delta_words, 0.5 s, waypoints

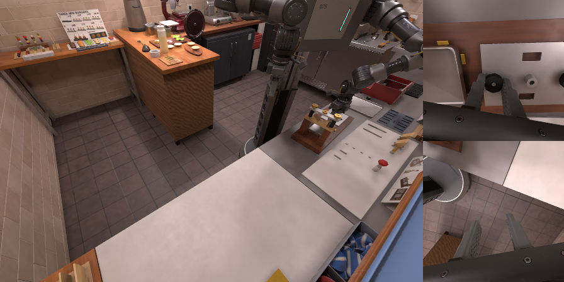R 274 398 712, 0 100 0, -35 0 -94, 42. L 740 663 857, 0 100 0, 91 0 42, 27. Base. Camera 1580, 0 71 70, 100 0 0

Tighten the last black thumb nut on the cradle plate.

R left 1 tipaway 0 L right 0 cw 3 close 27 B500500500
